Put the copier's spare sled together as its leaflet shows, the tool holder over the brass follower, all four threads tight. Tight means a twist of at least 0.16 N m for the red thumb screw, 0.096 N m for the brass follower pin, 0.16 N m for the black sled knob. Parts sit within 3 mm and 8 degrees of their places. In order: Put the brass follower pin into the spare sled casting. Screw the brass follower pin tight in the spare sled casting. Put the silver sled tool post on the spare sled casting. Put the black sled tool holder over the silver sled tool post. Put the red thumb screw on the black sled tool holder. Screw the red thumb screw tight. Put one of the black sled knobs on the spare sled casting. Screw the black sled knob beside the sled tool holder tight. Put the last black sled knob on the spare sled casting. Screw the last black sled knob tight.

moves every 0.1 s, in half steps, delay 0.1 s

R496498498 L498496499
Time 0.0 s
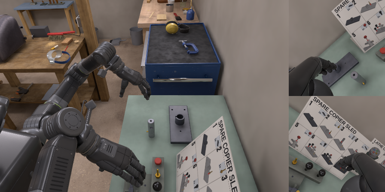C540 R475633321500600500599500485096t515488623i521606624m504606625r487607622l472604602e444607248 L479640413500600500401500515096t515512623i521394624m504394625r487393622l472396602e404637455

Rm500498500
Ri498500500m500481499r500489501l500498501
Ri496500500m500456485r500458494l502476507 L497498496
Ri495500500m502445462r502437467l506446496
Rm502459456r503449447l507439468
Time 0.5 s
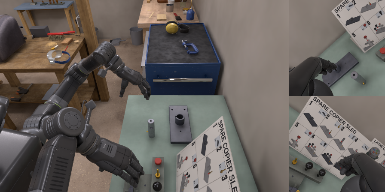C540 R475633321500600500599500485080t515488623i517606624m504562609r488563614l474577609e444607248 L479640413500600500401500515096t515512623i521394624m504394625r487393622l472396602e404637455

Ri498500500m502482469r502476456l505461455
Rl501489465
Rm500499493r500500496l500501484
Ri500499500r500501495
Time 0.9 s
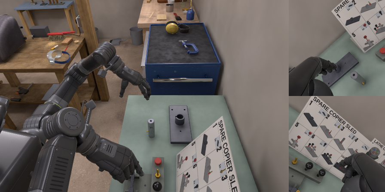C540 R475633321500600500599500485072t515488623i516605624m506544578r490539570l478539563e444607248 L479640413500600500401500515096t515512623i521394624m504394625r487393622l472396602e404637455

R506508505500496500500t500506501i500494501r500501496l501500497e500498504
R516522517500490500500t500511501i500489501e500498504
R530542534503480499500t500512501i500485501e500496509
R542558544504472500500t500513500i500486500l500500499e506508510
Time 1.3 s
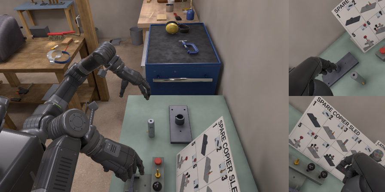C540 R479638324499600500600501492056t515498624i516594625m506543575r490540566l479539560e444606249 L479640413500600500401500515096t515512623i521394624m504394625r487393622l472396602e404637455

R550568551504466500500t500513500i500487500
R555574555504462500500t500513500i500487500
R554578557504460497500t500513500i500487500
R553578554504460497500t500511500i500488500
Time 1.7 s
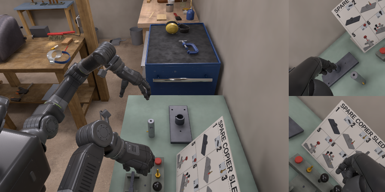C540 R490653336498600502598501518032t515513624i516577625m506543575r490540566l479539560e449615253 L479640413500600500401500515096t515512623i521394624m504394625r487393622l472396602e404637455

R549578553505462498500t500510500i500495500
R547578549504464500500t500504500
R538570540503470499500t500506499i500491498m500500499r500500499l500500499
R526556527503480499500t500501500i499498500m501500500r501500500l501500500
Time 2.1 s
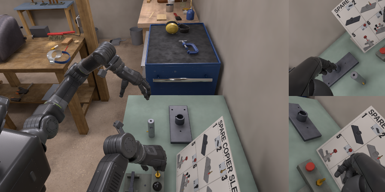C540 R499669346497600503591501541019t515522624i516570625m506543574r490540566l478539559e453627258 L479640413500600500401500515096t515512623i521394624m504394625r487393622l472396602e404637455

R513534514504490497500t500504499i500497499r501500500
R503514504t501515497i502488497m500500498r500501498l500500498
Rt500501500i500501500m499500500r499500500l500500501
Rt500504500i500497500m499500499r499500500l500500499
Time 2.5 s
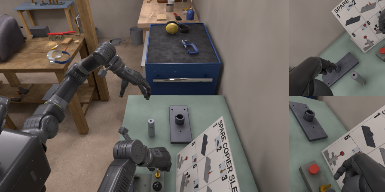C540 R501673348498600504589500546005t516532623i517561623m506543573r490541565l479539558e454631259 L479640413500600500401500515096t515512623i521394624m504394625r487393622l472396602e404637455

R498498499500500500500t499492502i498509502m500500501r500500501l500500501
Ri499505501r500500501 L498498499
hold
hold
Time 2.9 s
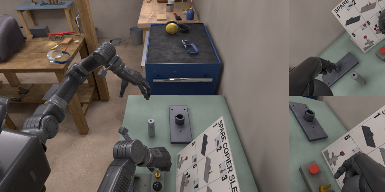C540 R501674348498600504589500546017t515524624i515569625m506543574r490540566l478539559e454631259 L479640413500600500401500515096t515512623i521394624m504394625r487393622l472396602e404637455

hold
R496496498
R496494495
hold
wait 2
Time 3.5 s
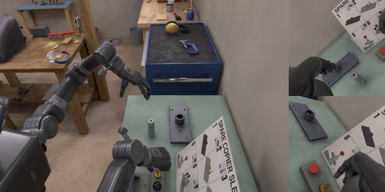C540 R501673348498600504589500546017t515524625i515569625m506543574r490540566l478539559e453631259 L479640413500600500401500515096t515512623i521394624m504394625r487393622l472396602e404637455

R499520502
R501542503
R501560503500498500500
R498558499
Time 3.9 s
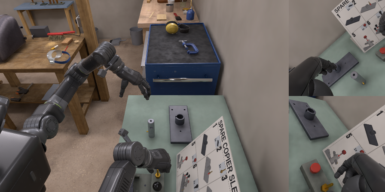C540 R501679348498600504589500546017t515524625i515569625m506543574r490540566l478539559e454635259 L479640413500600500401500515096t515512623i521394624m504394625r487393622l472396602e404637455

R496550498
R497532496
R498516499
hold
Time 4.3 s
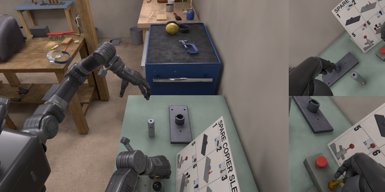C540 R501688348498600504589500546017t515524625i515569625m506543574r490540566l478539559e454639259 L479640413500600500401500515096t515512623i521394624m504394625r487393622l472396602e404637455

hold
hold
Rt501506500i500496500
hold
Rt500506500i500496500
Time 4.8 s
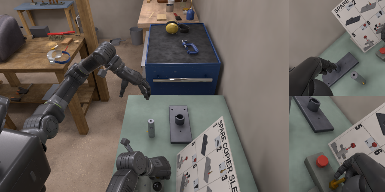C540 R501689348498600504589500546013t515527625i515567625m506543574r490540566l478539559e454639259 L479640413500600500401500515096t515512623i521394624m504394625r487393622l472396602e404637455

Rt500505500i500496500
Rt500504500i500496500
Rt500500499i500495500
Rt500504499i500497499r500500499
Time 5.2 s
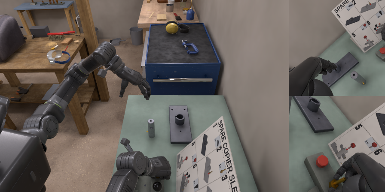C540 R501689348498600504589500546008t515531625i515564626m506543574r490540566l478539559e454639259 L479640413500600500401500515096t515512623i521394624m504394625r487393622l472396602e404637455

Rt500509497i501493497m500500498r500500497l501500498
Rt501513496i502490496m500500497
Rm500500497r500500497l501501497
R497486496t501511497m500500497r500500497
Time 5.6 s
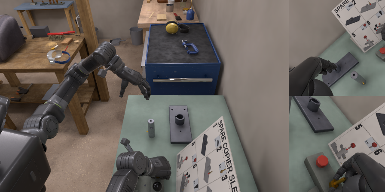C540 R501689348498600504589500546006t515532624i516563625m506543572r490540564l479539558e454639259 L479640413500600500401500515096t515512623i521394624m504394625r487393622l472396602e404637455

R499470497m500500497l501500498
R503448490500502500500m500500497r500500497l500500498
R508430480500504500500
R515418467500506500500m500500497r500501497l500500498
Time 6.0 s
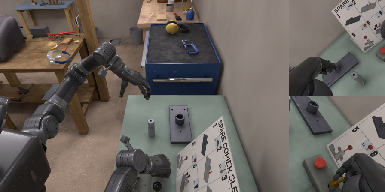C540 R502682347498600504589500546006t515532624i516563625m506544568r490540560l479540555e454634258 L479640413500600500401500515096t515512623i521394624m504394625r487393622l472396602e404637455

R519412463500508500500
R517422466500506500500m500500497r500501497l500501498
R514436473500504500500
R507460481t502510497m500501498r500501498l500501498
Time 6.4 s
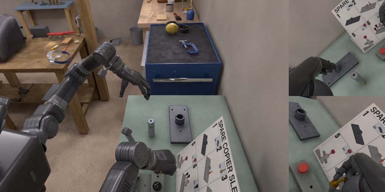C540 R506666341498600504591500542006t515532624i516563625m507544565r490541558l478540553e452627255 L479640413500600500401500515096t515512623i521394624m504394625r487393622l472396602e404637455

R503480490500502500500
hold
Rm500501499r499502499l500501499
hold
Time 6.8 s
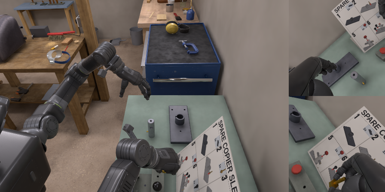C540 R507662339498600504591500541007t516532624i516563625m507545563r490543556l478542551e452625255 L479640413500600500401500515096t515512623i521394624m504394625r487393622l472396602e404637455

R496498498
B500504499
B500511498
B500519496
B499526494
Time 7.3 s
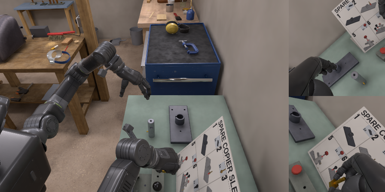C540 R507662341498600504592500540007t516532624i516563625m507545563r490543555l478542550e452626259 L480640415500600500401500515096t515512623i521394624m504394625r487393622l472396602e405637459

B499533493
B499540491
B500546490
B500551489
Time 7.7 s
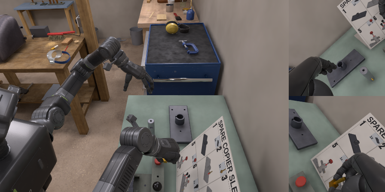C540 R509662353498600504592500538007t516532624i516563625m507545563r490543555l478542550e453626273 L484640427500600500402500517096t515512623i521394624m504394625r487393622l472396602e411638473

B499555488
B499558487
B499560487
B499562487
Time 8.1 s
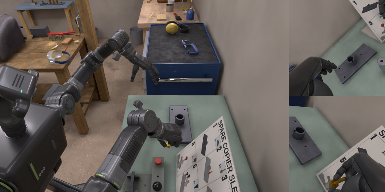C540 R514662371498600504594500535007t516532624i516563625m507545563r490543555l478542550e454626293 L491640446500600500402500521096t515512623i521394624m504394625r487393622l472396602e420637496

B499561487
B500562486
B500560487
B499557488
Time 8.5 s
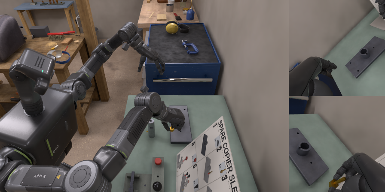C540 R519662390498600504595500531007t516532624i516563625m507545563r490543555l478542550e457626315 L499640467500600500403500525096t515512623i521394624m504394625r487393622l472396602e430637519

B499553489
B499549489
B499542490
B499536492
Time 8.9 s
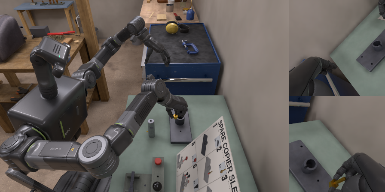C540 R524662407499600504596500528007t516532624i516563625m507545563r490543555l478542550e459626332 L507640484500600500404500528096t515512623i521394624m504394625r487393622l472396602e439637537

B500529494
B500522495
B500515496
hold
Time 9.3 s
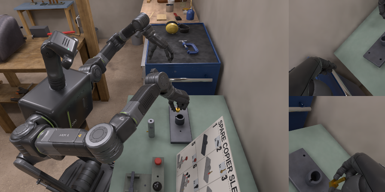C540 R528662415499600504596500526007t516532624i516563625m507545563r490543555l478542550e461626340 L511641493500600500404500530096t515512623i521394624m504394625r487393622l472396602e444636546

hold
hold
hold
hold
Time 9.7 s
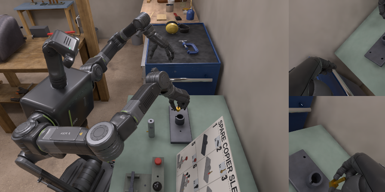C540 R528662415499600504597500526007t516532624i516563625m507545563r490543555l478542550e461626341 L512640493500600500405500530096t515512623i521394624m504394625r487393622l472396602e444637546

hold
hold
hold
hold
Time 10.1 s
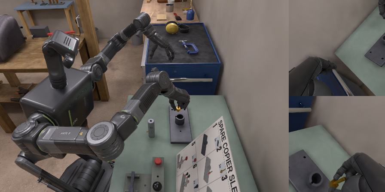C540 R528662416499600504597500526007t516532624i516563625m507545563r490543555l478542550e461626341 L512640493500600500405500530096t515512623i521394624m504394625r487393622l472396602e444637546

R502522488500502500500
R507550479500504500500
R510582467500506500500
R512592463501506498500
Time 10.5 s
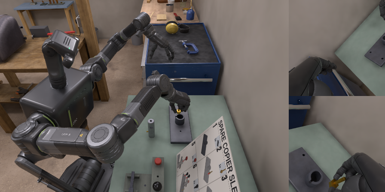C540 R529669413499600504597500524007t516532624i516563625m507545563r490543555l478542550e461630338 L512640493500600500405500530096t515512623i521394624m504394625r487393622l472396602e444637546

R510584467500506500500
R507562477500504500500
R501530489
hold
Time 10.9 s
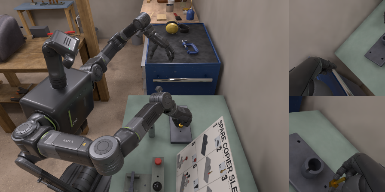C540 R531685407499600504598500521007t516532624i516563625m507545563r490543555l478542550e461637335 L512640493500600500405500530096t515512623i521394624m504394625r487393622l472396602e444637546

hold
hold
R498498499
R500502500501502498500
R498506504
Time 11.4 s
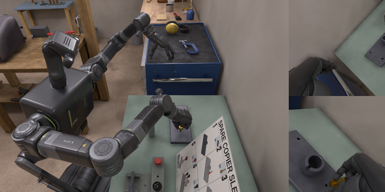C540 R531686407499600504598500521007t516532624i516563625m507545563r490543555l478542550e461638335 L512640493500600500405500530096t515512623i521394624m504394625r487393622l472396602e444637546

R498508504503500499500
R498508504
R497508501503500499500
R497508501
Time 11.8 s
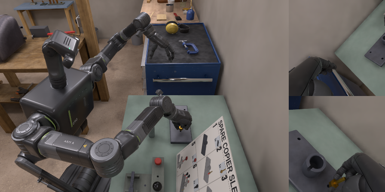C540 R532688408500600505598499521007t516532624i516563625m507545563r490543555l478542550e461639335 L512640493500600500405500530096t515512623i521394624m504394625r487393622l472396602e444637546

R497508501501500498500
R498508499
R496508498
R496508498
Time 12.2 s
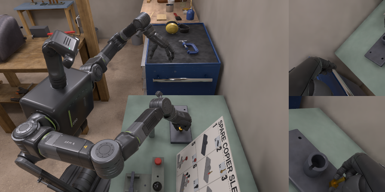C540 R531690409500600506598498521007t516532624i516563625m507545563r490543555l478542550e461640335 L512640493500600500405500530096t515512623i521394624m504394625r487393622l472396602e444637546

hold
R498500499
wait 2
Rt501506498i501495498m500500501r500500501l500500501
Rt500496500i500504500m500500502r500499502
Rt498495500i501505500m500500503l500499502
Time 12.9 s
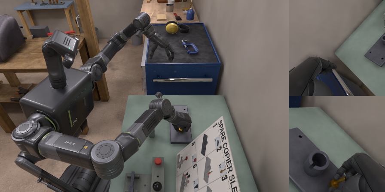C540 R531691409500600506598498521007t516532624i516563625m507545563r490543556l478542551e461641335 L512640493500600500405500530096t515512623i521394624m504394625r487393622l472396602e444637546

Rt494497500i506503500m500500503r500499502l501499502
Rt489502500i511498500r500500502l501499502
Rt487506500i512494500m500500502r500500502
Rt491507500i508493500l500500501
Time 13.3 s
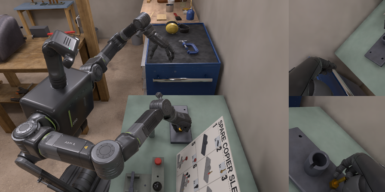C540 R531691409500600506598499521011t507529624i525566625m507545567r490542559l478541553e461641335 L512640493500600500405500530096t515512623i521394624m504394625r487393622l472396602e444637546

Rt499509500i502492499r500500501l500500501
Rt507511499i496489498m500500501r500500501
Rt510512498i494488497
Rt511508499i495492498m500500501
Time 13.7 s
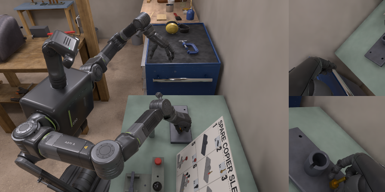C540 R531691408500600506598499521000t503537624i528557624m507545568r490542560l478541554e461641335 L512640493500600500405500530096t515512623i521394624m504394625r487393622l472396602e444637546

Ri495493497r500500501l501500501
Rt511508498i495493496
Rt511509497i494492496m500500501
Rt512510496
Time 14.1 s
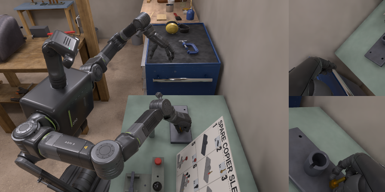C540 R531691408500600506598498521002t506535625i525559625m507545569r490542561l478541555e461641335 L512640493500600500405500530096t515512623i521394624m504394625r487393622l472396602e444637546

Rt512511496i495491496
Rt511512496i495490496
Rt511513495
hold
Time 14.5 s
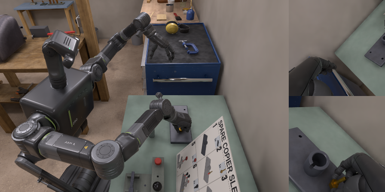C540 R532691409500600506598498521006t512532625i518562625m507545569r490542561l478541555e461641335 L512640493500600500405500530096t515512623i521394624m504394625r487393622l472396602e444637546

Rt504500499i498502500
Rt502497499i499505500
Rt501496500i499505500
Rt496497500i503503500
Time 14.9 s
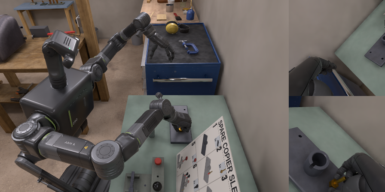C540 R531691409500600506598498521010t517530624i516565625m507545570r490542561l478541555e461641335 L512640493500600500405500530096t515512623i521394624m504394625r487393622l472396602e444637546

Rt490500500i509500500
Rt485505500i513496500
Rt487507500i512493500
Rt495509500i505492500
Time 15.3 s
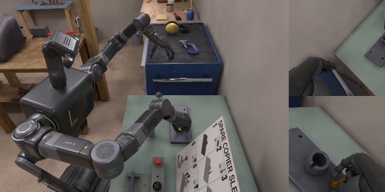C540 R531691409500600506598498521010t505530624i527565625m507545570r490542561l478541555e461641335 L512640493500600500405500530096t515512623i521394624m504394625r487393622l472396602e444637546

Rt504511499i498490498
Rt509513498i493488496
Rt511508499i494491497
R498498499
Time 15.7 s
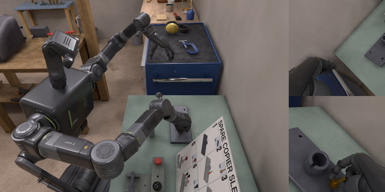C540 R531691409500600506598499521000t503538624i527557624m507545570r490542561l478541555e461641335 L512640493500600500405500530096t515512623i521394624m504394625r487393622l472396602e444637546

Rt511507498i496493497
Rt511508498i495492497
Rt512509497i495492496
Rt512510496i495491496
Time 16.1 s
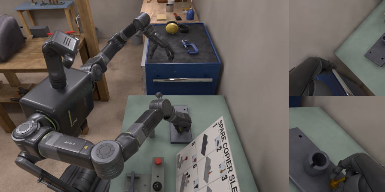C540 R531691408500600506598498521003t507534624i524560625m507545570r490542561l478541555e461641335 L512640493500600500405500530096t515512623i521394624m504394625r487393622l472396602e444637546

Rt511512496i495490496
Rt510513496
Rt509514496i497489497
Rt505500499i497501500
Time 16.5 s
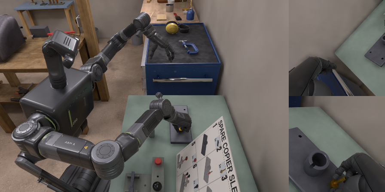C540 R532691408500600506598498521007t513532624i518562625m507545570r490542561l478541555e461641335 L512640493500600500405500530096t515512623i521394624m504394625r487393622l472396602e444637546

Rt504498499i498503500
Rt502496500i499505500
Rt498497500i501504500
Rt492499500i507502500
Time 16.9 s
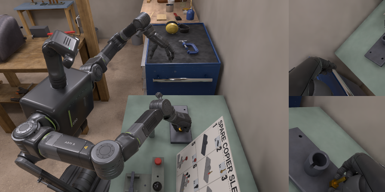C540 R531691409500600506598498521012t517529624i515566625m507545570r490542561l478541555e461641335 L512640493500600500405500530096t515512623i521394624m504394625r487393622l472396602e444637546

Rt487503500i512497500
Rt486506500i513494500
Rt492508500i508492500
Rt501510499i501491498
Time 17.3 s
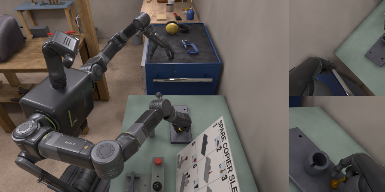C540 R531691409500600506598499521007t502532624i529563625m507545570r490542561l478541555e461641335 L512640493500600500405500530096t515512623i521394624m504394625r487393622l472396602e444637546

Rt508512499i495488497
Rt510512498i494488496
Rt511508499i495492498
Ri495493497
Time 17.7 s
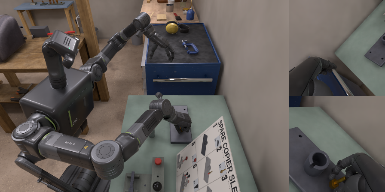C540 R531691408500600506598499521000t504537624i527557624m507545570r490542561l478541555e461641335 L512640493500600500405500530096t515512623i521394624m504394625r487393622l472396602e444637546

Rt511507498
Rt511509497i494492496
Rt512510496
Rt512511496i494491496
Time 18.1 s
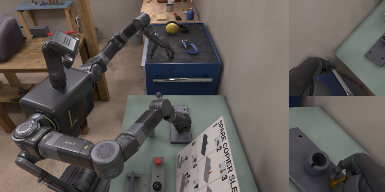C540 R531691409500600506598498521003t507534624i523560625m507545570r490542561l478541555e461641335 L512640493500600500405500530096t515512623i521394624m504394625r487393622l472396602e444637546

Rt511512496i495490496
Rt510513495
Rt508514495
Rt503499499i499502500
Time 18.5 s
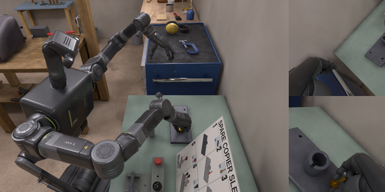C540 R532691408500600506598498521007t515532624i516562625m507545570r490542561l478541555e461641335 L512640493500600500405500530096t515512623i521394624m504394625r487393622l472396602e444637546

Rt502496499i499505500
Rt500496500
Rt495498500i504503500
Rt488501500i510499500
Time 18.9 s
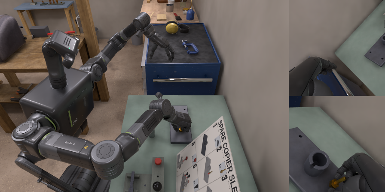C540 R531691409500600506598498521013t517528624i515567625m507545570r490542561l478541555e461641335 L512640493500600500405500530096t515512623i521394624m504394625r487393622l472396602e444637546

Rt486506500i514495500
Rt489508500i511493500
Rt497509500i504492499
Rt505511499i497490498
